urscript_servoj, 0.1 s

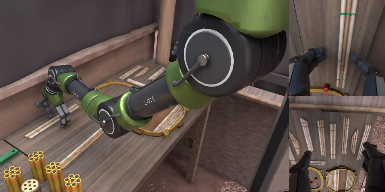R joints 63 22 107 36 -104 134, 362 -639 162, 0 0 -100, -100 0 0, 126, tips 0 -75 146, 12 74 147, -12 74 147. L joints -23 38 54 -11 -55 -163, 706 -25 18, -2 0 -100, 99 -15 -2, 63, tips 0 42 146, 12 -40 147, -12 -37 146. Torso joints 597. Base. Camera 52 601 675, 34 -78 -53, -90 -43 5
servoj([1.1073, 0.3773, 1.8618, 0.6359, -1.8198, 2.3336]) # right
rq_move(0) # right
set_thumb([0.000, -0.075, 0.146]) # right
set_index([0.012, 0.074, 0.147]) # right
set_middle([-0.012, 0.074, 0.147]) # right
servoj([-0.3975, 0.6684, 0.9412, -0.1858, -0.9540, -2.8404]) # left
rq_move(127) # left
set_thumb([0.000, 0.042, 0.146]) # left
set_index([0.012, -0.040, 0.147]) # left
set_middle([-0.012, -0.037, 0.146]) # left
set_torso([0.597])
set_base([0.000, 0.000, 0.0000])

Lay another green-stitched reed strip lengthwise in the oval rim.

servoj([-0.3986, 0.6604, 0.9554, -0.1856, -0.9613, -2.8407]) # left
rq_move(169) # left
set_thumb([0.000, 0.030, 0.146]) # left
set_index([0.012, -0.028, 0.147]) # left
set_middle([-0.012, -0.029, 0.146]) # left
set_base([0.000, 0.000, -0.0001])
